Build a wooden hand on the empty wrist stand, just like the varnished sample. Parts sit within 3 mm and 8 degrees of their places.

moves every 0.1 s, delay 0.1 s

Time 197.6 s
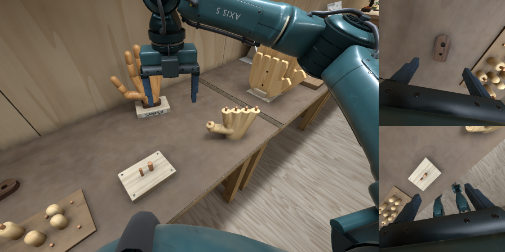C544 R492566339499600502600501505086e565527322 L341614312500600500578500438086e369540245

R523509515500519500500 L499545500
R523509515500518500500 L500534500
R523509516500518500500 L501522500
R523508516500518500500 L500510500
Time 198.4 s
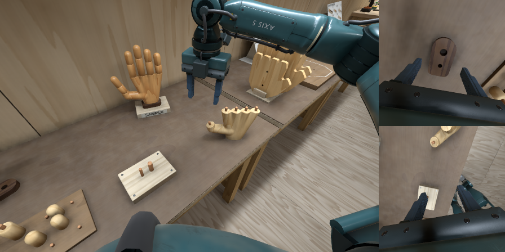C544 R513574352499600502587502451065e580532319 L341633312500600500578500438085e371547249

R522509516500518500500
R523509515500518500500
R523509515500518500500
R523508516500518500500
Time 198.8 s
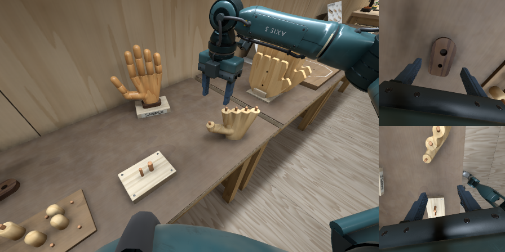C544 R524578359500600502570501428065e586534317 L341633312500600500578500438085e371547249

R522508516500518500500
R522509515500518499500
R523510515500518499500
R523510516501518500500
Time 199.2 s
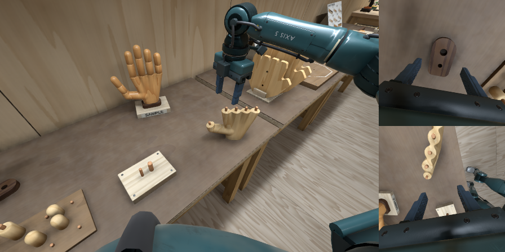C544 R534582366501600501547501412065e589536316 L341633312500600500578500438085e371547249

R523509516501518500500
R523509516500518500500
R523509516500518500500e503501499
R522511515500517500500e503500498
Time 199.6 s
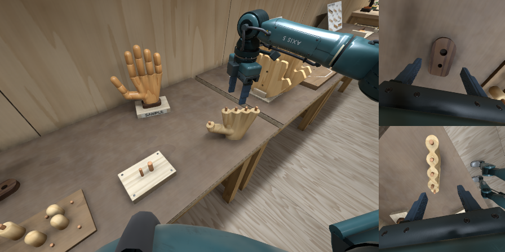C544 R544586373501600501520501402065e591538315 L341633311500600500578500438085e371547249

R520513513500515500500
R513515509500510500500
R504515504501504500500
R501510501
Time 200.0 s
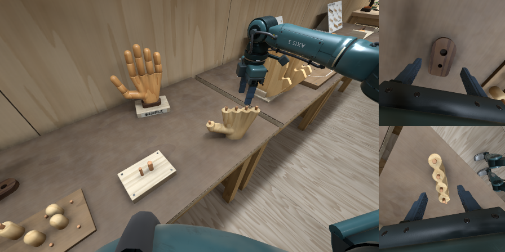C544 R551592377501600501502501400065e592539314 L341632312500600500578500438085e371547249

hold
hold
L501506501
L501513502
